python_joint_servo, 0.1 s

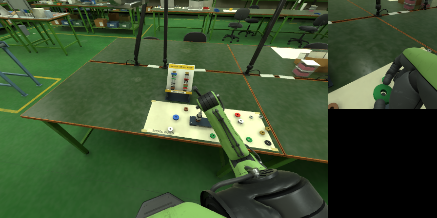R joints 12 34 118 -103 91, 510 -387 158, 43 7 -90, 15 -99 0, 17, tips 18 24 107, 18 68 108, 7 45 63, -10 42 56. Torso joints 649. Base. Head -18 48. Camera 125 -25 663, 64 -21 -74, -31 -95 0
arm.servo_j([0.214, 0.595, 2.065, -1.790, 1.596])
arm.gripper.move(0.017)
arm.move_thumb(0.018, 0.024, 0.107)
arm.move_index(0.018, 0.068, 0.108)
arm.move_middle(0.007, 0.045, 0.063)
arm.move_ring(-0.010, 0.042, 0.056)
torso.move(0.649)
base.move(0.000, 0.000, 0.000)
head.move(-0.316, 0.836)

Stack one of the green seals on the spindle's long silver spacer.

arm.servo_j([0.185, 0.588, 2.045, -1.737, 1.596])
arm.gripper.move(0.001)
arm.move_thumb(0.018, 0.033, 0.103)
arm.move_index(0.019, 0.058, 0.104)
arm.move_middle(0.007, 0.044, 0.064)
head.move(-0.314, 0.834)
